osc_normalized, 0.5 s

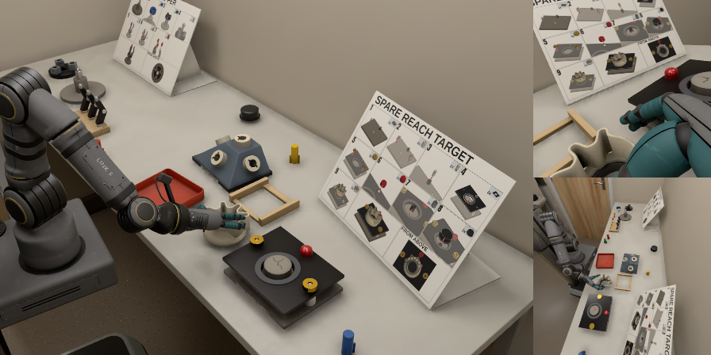R 407 -201 74, 64 54 -55, 63 -78 -5, 81, tips 14 -10 103, 18 86 105, 4 89 106. Base. Camera -2 -1106 870, 41 71 -58, 86 -51 -1

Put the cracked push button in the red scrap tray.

[0.057, -0.446, 0.099, -0.053, 0.048, -0.426, -1.00, 0.000, 0.000, 0.000, 0.000, 0.000, 0.000, 0.000, 0.000, 0.000, 0.000, 0.000, 0.000]
